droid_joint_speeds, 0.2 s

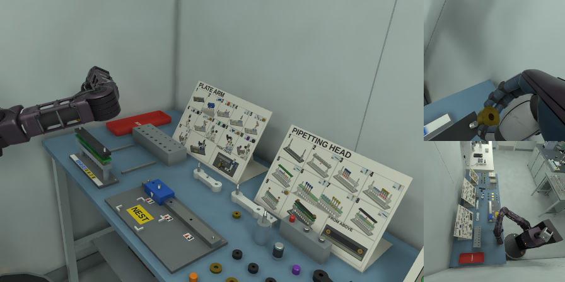R joints 113 49 -105 109 132 -61 -49, 414 -78 179, 0 0 -100, -16 99 0, 20, tips 13 21 104, 21 54 106, 5 55 105, -8 35 48, -18 34 43. Torso joints 620. Base. Camera -433 -1224 800, 75 48 -45, 56 -82 7

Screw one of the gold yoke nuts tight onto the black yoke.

[-0.15, 0.02, -0.05, 0.07, -0.14, 0.14, -0.02, 0.93, 0.000, 0.000, 0.000, 0.000, 0.000, 0.000, 0.000, 0.000, 0.000, 0.000, 0.000, 0.000, 0.000, 0.000, 0.000, 0.000, 0.000, 0.000, 0.00]
